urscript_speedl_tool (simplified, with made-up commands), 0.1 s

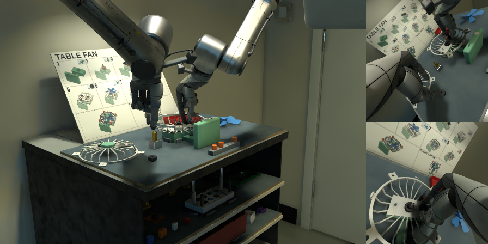R 5 280 1149, -1 100 -1, -44 1 90, 13, tips 15 30 134, 17 70 135, 7 48 69, -11 46 61. L -83 233 927, 0 100 0, 33 0 -94, 17, tips 15 -27 134, 16 -74 136, 7 -47 80, -11 -43 71. Camera 346, 0 25 97, 100 2 0

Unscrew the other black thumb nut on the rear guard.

right: speedl(in_tool([-0.004, -0.003, 0.012, -0.02, 0.00, 2.21]), a=5)
right: rq_move(219)
right: set_thumb([0.000, 0.000, 0.000])
right: set_index([0.000, 0.000, 0.000])
right: set_middle([0.000, 0.000, 0.000])
right: set_ring([0.000, 0.000, 0.000])
left: speedl(in_tool([0.000, 0.000, 0.000, 0.00, 0.00, 0.00]), a=5)
left: rq_move(212)
left: set_thumb([0.000, 0.000, 0.000])
left: set_index([0.000, 0.000, 0.000])
left: set_middle([0.000, 0.000, 0.000])
left: set_ring([0.000, 0.000, 0.000])
